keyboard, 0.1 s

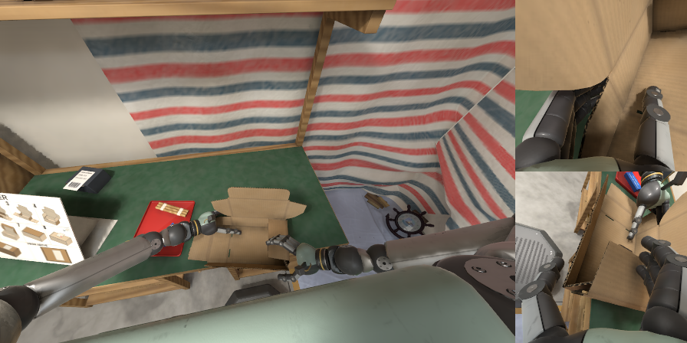R 70 662 154, -81 57 15, -23 -54 81, 109, tips 0 -64 145, 23 62 147, 0 63 147, -23 60 146. L -112 707 337, 81 34 48, 36 35 -87, 63, tips 0 76 145, 23 9 135, 0 -5 146, -23 -3 145. Base. Head -10 50. Camera 1489, 0 77 64, 100 0 0

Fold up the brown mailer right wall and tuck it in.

R> w3 k1 e1 j1 x1 L> x1
